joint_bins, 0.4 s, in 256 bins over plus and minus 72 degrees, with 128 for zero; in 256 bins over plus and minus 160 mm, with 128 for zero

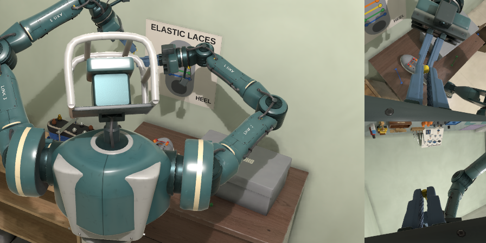R joints 103 41 -87 87 -12 54 109, 481 -12 420, -11 98 -16, -99 -12 -6, 8. L joints 129 27 -92 77 -46 76 -18, 475 14 473, 16 -61 -78, -96 -26 0, 8. Torso joints 404. Base. Camera -921 -173 1113, 84 1 -54, 5 -100 7

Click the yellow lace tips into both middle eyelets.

129 129 127 130 128 125 132 53 128 127 128 126 128 129 128 17 128 128 128 128
